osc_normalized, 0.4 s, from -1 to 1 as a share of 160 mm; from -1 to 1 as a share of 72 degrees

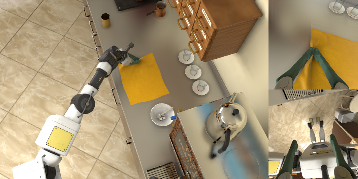R 473 34 283, -36 1 -93, 0 -100 -1, 124. L 777 838 18, 64 7 -77, 12 -99 1, 2. Camera 473 -31 1591, 13 39 -91, 95 -31 0

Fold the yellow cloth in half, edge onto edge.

[0.000, 0.000, 0.000, 0.000, 0.000, 0.000, -1.00, 0.000, 0.000, 0.000, 0.000, 0.000, 0.000, 1.00]
